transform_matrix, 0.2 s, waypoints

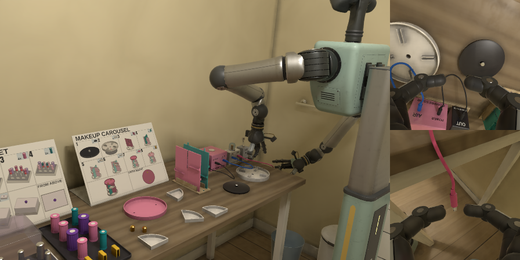R 467 -248 729, 45 75 -49, 88 -45 12, 22, tips 0 -21 129, 23 102 129, 0 19 130, -23 103 129. L 384 124 922, 3 1 -100, -33 94 0, 22, tips 0 21 129, 23 -103 129, 0 -19 130, -23 -102 129. Base. Camera -628 1398 1492, 72 -64 -27, -65 -76 6
right matrix: 0.133 0.884 0.449 0.467 0.482 -0.453 0.750 -0.248 0.866 0.117 -0.486 0.729; gripper: 0.022; thumb: 0.000 -0.021 0.129; index: 0.023 0.102 0.129; middle: 0.000 0.019 0.130; ring: -0.023 0.103 0.129
left matrix: -0.943 -0.332 0.026 0.384 -0.331 0.943 0.011 0.124 -0.028 0.002 -1.000 0.922; gripper: 0.022; thumb: 0.000 0.021 0.129; index: 0.023 -0.103 0.129; middle: 0.000 -0.019 0.130; ring: -0.023 -0.102 0.129
base: 0.000 0.000 0.000

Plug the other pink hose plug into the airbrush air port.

right matrix: 0.114 0.877 0.468 0.468 0.461 -0.464 0.757 -0.246 0.880 0.129 -0.457 0.725; thumb: 0.000 -0.021 0.130
left matrix: -0.945 -0.326 0.027 0.383 -0.326 0.945 0.014 0.124 -0.030 0.004 -1.000 0.922; gripper: 0.024; thumb: 0.000 0.022 0.130; middle: 0.000 -0.019 0.131; ring: -0.023 -0.101 0.130
base: 0.000 -0.001 0.000
